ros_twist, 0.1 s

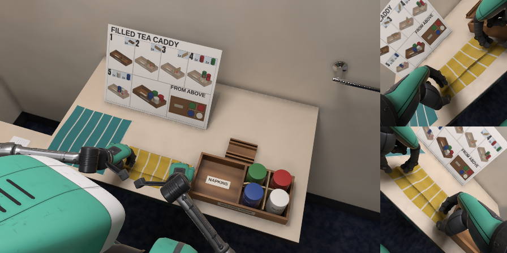R 403 -93 37, -2 0 -100, 98 21 -2, 24, tips 15 27 124, 24 66 125, 6 66 126, -10 41 66, -21 39 59. L 413 90 35, -3 0 -100, -98 21 3, 24, tips 15 -27 124, 23 -66 125, 7 -66 125, -10 -41 66, -22 -40 59. Base. Camera -45 -282 1072, 54 17 -82, 30 -95 0

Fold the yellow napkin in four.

right_twist: {linear: {x: 0.038, y: 0.006, z: 0.001}, angular: {x: -0.02, y: 0.33, z: 0.00}}
right_gripper: {position: 0.025}
right_thumb: {thumb_x: 0.000, thumb_y: 0.000, thumb_z: 0.000}
right_index: {index_x: 0.000, index_y: 0.000, index_z: 0.000}
right_middle: {middle_x: 0.000, middle_y: 0.000, middle_z: 0.000}
right_ring: {ring_x: 0.000, ring_y: 0.000, ring_z: 0.000}
right_little: {little_x: 0.000, little_y: 0.000, little_z: 0.000}
left_twist: {linear: {x: 0.030, y: -0.001, z: -0.002}, angular: {x: 0.02, y: 0.29, z: 0.00}}
left_gripper: {position: 0.025}
left_thumb: {thumb_x: 0.000, thumb_y: 0.000, thumb_z: 0.000}
left_index: {index_x: 0.000, index_y: 0.000, index_z: 0.000}
left_middle: {middle_x: 0.000, middle_y: 0.000, middle_z: 0.000}
left_ring: {ring_x: 0.000, ring_y: 0.000, ring_z: 0.000}
left_little: {little_x: 0.000, little_y: 0.000, little_z: 0.000}
cmd_vel: {linear: {x: 0.000, y: 0.000}, angular: {z: 0.00}}
